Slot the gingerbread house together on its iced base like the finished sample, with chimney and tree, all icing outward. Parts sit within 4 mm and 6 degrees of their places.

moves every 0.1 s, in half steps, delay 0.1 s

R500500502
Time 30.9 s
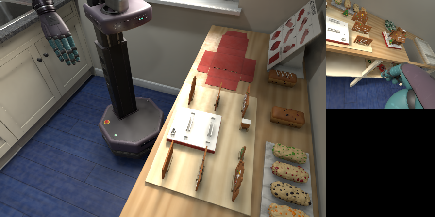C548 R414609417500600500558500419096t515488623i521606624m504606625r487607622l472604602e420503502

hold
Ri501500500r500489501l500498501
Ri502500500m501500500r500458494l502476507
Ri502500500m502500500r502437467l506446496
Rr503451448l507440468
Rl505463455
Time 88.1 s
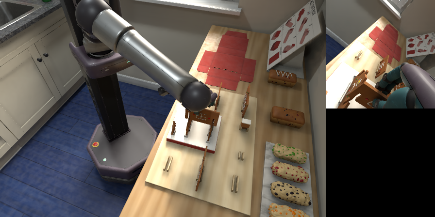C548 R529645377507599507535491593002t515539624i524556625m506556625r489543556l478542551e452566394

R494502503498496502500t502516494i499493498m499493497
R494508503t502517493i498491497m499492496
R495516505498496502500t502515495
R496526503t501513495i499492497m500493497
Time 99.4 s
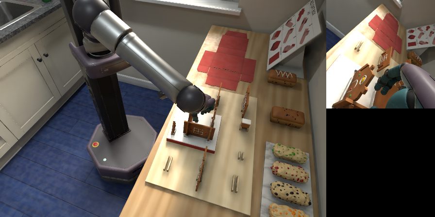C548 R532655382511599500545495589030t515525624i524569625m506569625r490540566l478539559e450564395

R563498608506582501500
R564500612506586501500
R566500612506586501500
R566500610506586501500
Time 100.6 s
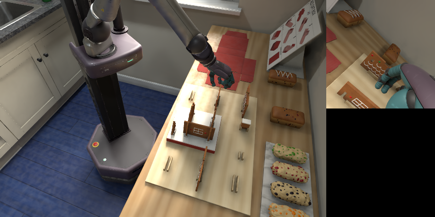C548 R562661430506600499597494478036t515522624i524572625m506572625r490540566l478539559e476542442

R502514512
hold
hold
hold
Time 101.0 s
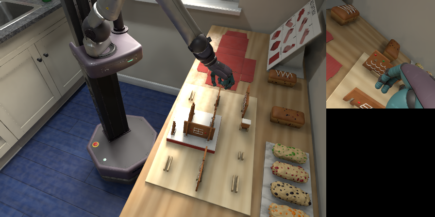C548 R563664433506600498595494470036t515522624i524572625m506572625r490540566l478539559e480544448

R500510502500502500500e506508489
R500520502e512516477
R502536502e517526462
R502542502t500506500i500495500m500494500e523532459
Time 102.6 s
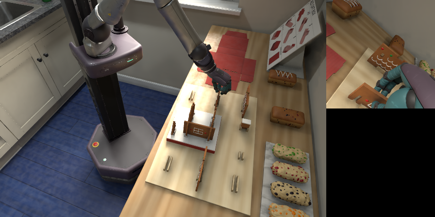C548 R565674433506600498595494469009t515535624i524560625m506557625r490540566l479539560e485550439

Rt501511496i499495498m500495497r500500499l500500499
Rt502523490i498490496m500489494r500500497l500500497
Rt503527487i498488495m499486493l501500497
Rt503524488r500500497
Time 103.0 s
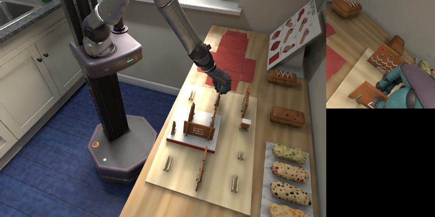C548 R565674433506600498595494469001t515539623i523556624m506555624r490540565l479539558e485550439

Rt503524489r500500497l501501498
Rt503522490m500487494r500500497l500500498
Rt502521491i498490496m501488494r500500497l500500498
Rt502519492i498492497m501490495r500500497l500500498
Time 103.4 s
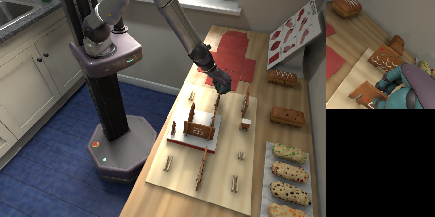C548 R565674433506600498595494469000t515540623i524555624m505555625r490540561l479540555e485550439

Rt502517493i498493497m500491495l500501498
Rt501515494i498494497m499492496r500501497l500501498
R496488501t501513496i499495498m499493497l500501498
R496470501
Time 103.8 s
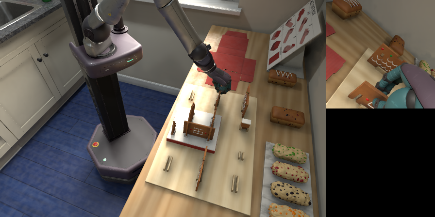C548 R565674433506600498595494469001t516539623i523556624m507555625r491540558l479540553e485550439

R496450499500502500500t501514495i499494498m499492496r499501499l500501499
R493432495500506500500
R490432490500514500500t501512495i499495498m499492496r499502499
R486448482500522500500t500511496m499493497
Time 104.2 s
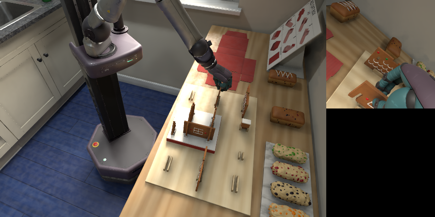C548 R564667433506600498595494468001t516539624i524556625m507555625r490541556l478541551e482546445

R483466477500530500500
R480478471500534500500t501513495i499494498m499492496
R480480471500536500500
R480478469500538500500t501514495i499493498
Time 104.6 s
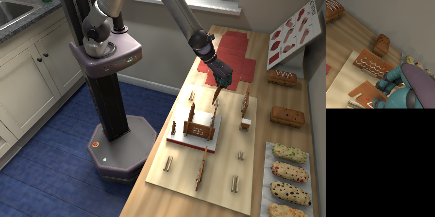C548 R562660430505600498589494454001t516539624i524556624m506555625r490543556l478542551e482543464

R480476467498538500500m500492496
R479474465498540498500e520568637
R474472458498548500500e520586626
R467466445498564500500t500513496i498495498m500493497
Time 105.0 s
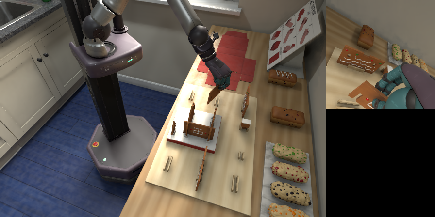C548 R559657425505600497577494436001t516539624i524556625m506555625r490543556l478542551e486551490

R461460436498578500500t500512496
R461454432498586500500t500511496m500494497
R458454431498590500500t500509496i500496498
R458454427498590500500t500508497i500497499m499495498
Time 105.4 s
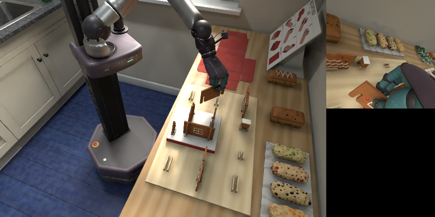C548 R554651415503600495546494411001t516539624i523556625m507555625r490543556l478542551e490571510

R459456426498588502500e555602481
R459458426500586502500t500513496i499495499m499493497e556578455
R463466436500574502500t500515495i499494498m500492496e551558446
R470480451500558500500t500514495
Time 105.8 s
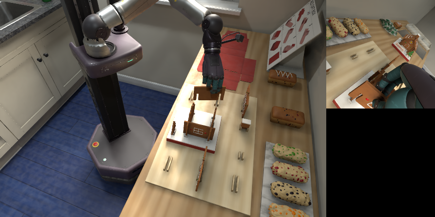C548 R548644403500600494497494400002t516539624i523556625m506554625r490543556l478542551e499589509

R480496469500536500500t500512496m500493497
R491514485500518500500t500510497i499496499m499494497
R495520495t500508497i499497499m499495497
Rt499507498i500498499m499495498
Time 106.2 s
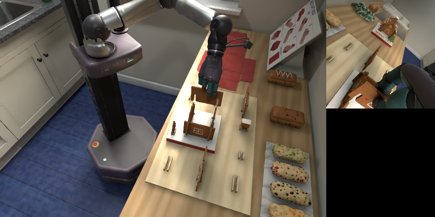C548 R544642397498600494470494405002t516539624i523556625m507554625r490543556l478542551e504594503

Rt499505498i500498499m500496498
Rr500500501l500500501
hold
Rt500508498i499497499
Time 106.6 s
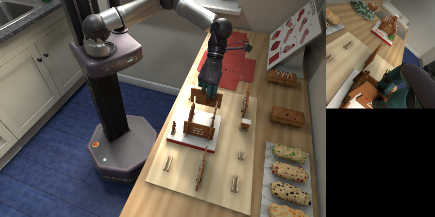C548 R544644396498600494470494405003t515538624i524556625m507554625r490543556l478542551e504595503

Rt500511496i499496498m499494497l501500500
R500498500501498504500t500512496r500500499
R502500498501494506500t500511497
R503500495503492507500t500511497i499495499l500500499
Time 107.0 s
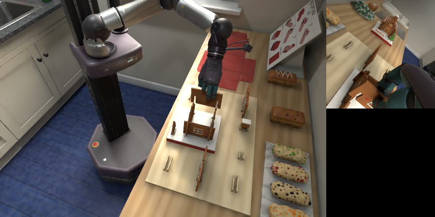C548 R544644397497600494470494405002t515539624i523556624m506554625r490543557l478542552e504595502

R503502495503490507500t500513495i499494498m500493496r500501499
R501510496t500511496
R500522498t500509497i500497499m500494497
R498530500t499508497m499495498
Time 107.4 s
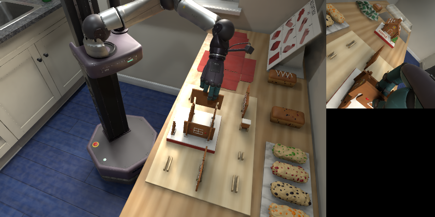C548 R545646396493600496475494403002t515538624i523556625m507554625r490543556l478542551e505594501

R496532503
R496522503t499507498
hold
Rt500508497
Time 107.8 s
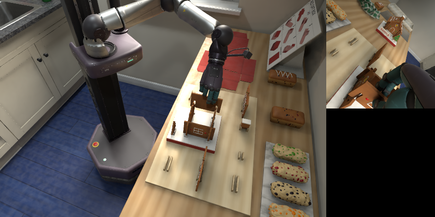C548 R545651396493600496475494403002t515538624i524556625m506554625r490543556l478542551e505596501

Rt500508497
Rt500507498m500496498
Rt500508497
R496508501t500510497m500494497
R494524501500498500500
R494540501e503524504
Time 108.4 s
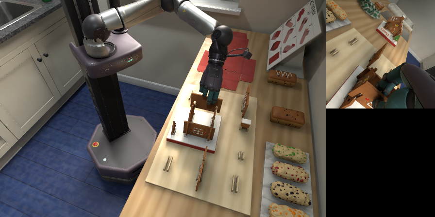C548 R545651396493600496475494403002t515538624i524556625m506554625r490543556l478542551e505597501

R494550501502498500500t500509497e504530501
R496554501
R496558499t500508497m499495497
R498554500500500500500t500507498
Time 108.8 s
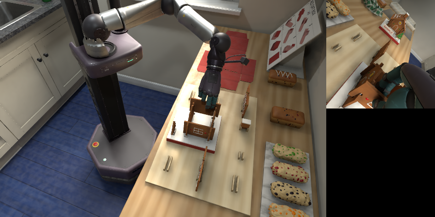C548 R545659396493600496476495403002t515538624i524556625m507554625r490543556l478542551e506601501

R498548500m499495498
R498532500t500509497
Rt500510497
R496504501m500495497
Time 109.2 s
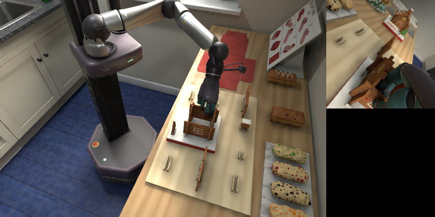C548 R545667396493600496476495403002t515538624i524556625m506554625r490543556l478542551e507605501

Rt500509497
Rt500508497
hold
Rt500506498i500498499m500496498
Rt500502500i500499500m500499500
R498496500t500499500i500501500m500501500
R498494500t500497500i500503500m500503500
R498492500t500495500i500505500m500505500
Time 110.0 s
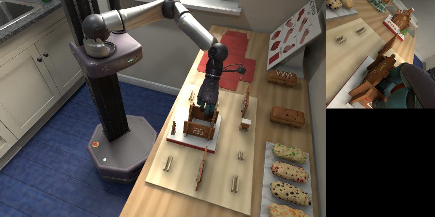C548 R544668396493600496476495403004t516537624i524557625m507555625r490543556l478542551e507605501

Rt500488500i500512500m500513500r500498504l501498504
Rt500490500i500509500r500499503l500499503
Rr500498507l501498506
Rr500499504l500499503
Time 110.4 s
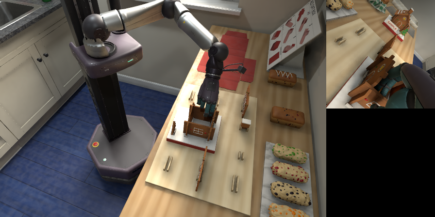C548 R545667396493600496476495403025t516527624i524567625m507567625r490542559l478540553e507605501

Rr500500504l500500503
Rr500500502l500500502
R498488500r500500502
R498468500r500500502
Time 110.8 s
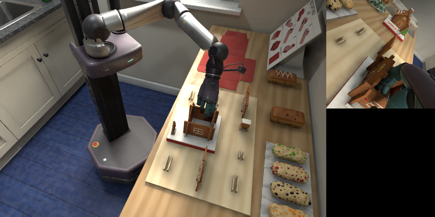C548 R545667396493600496476495403029t516525624i524568625m507569625r490541564l478539558e507605501

R498434500r500500502l501500501e496470501
R498396502r500499501e493454503
R496384503e492446500
R496398501e492452500
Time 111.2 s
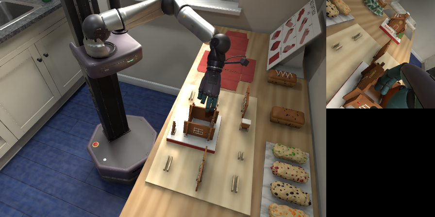C548 R545656396493600496476495403029t515525624i524568625m507569625r490540566l479539559e506600501

R496432499e495470497
hold
hold
hold
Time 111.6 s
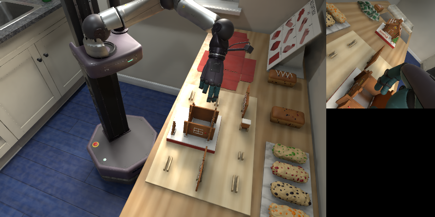C548 R545645396493600496476495403029t515525624i524568625m507569625r490540566l479539559e505594501

hold
B499504500
B497515500
R498498502 B493530500
B491542500
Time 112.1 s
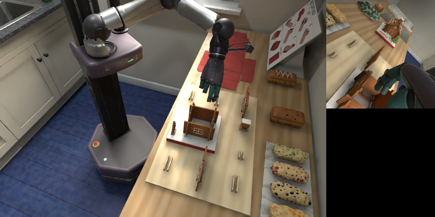C548 R545644397493600497476495403029t515525624i524568625m507569625r490540566l479539559e506594502

B489547500
B490543500
B493532500
B497516500
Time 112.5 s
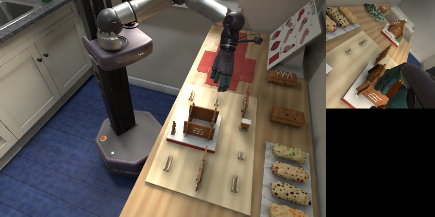C548 R559645412493600496476495403029t515525624i524568625m507569625r490540566l479539559e518594516

hold
hold
hold
hold
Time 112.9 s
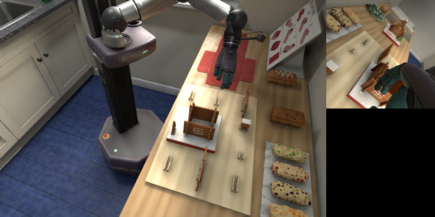C548 R560644414493600496476495403029t515525624i524568625m507569625r490540566l479539559e521593519

hold
hold
hold
hold
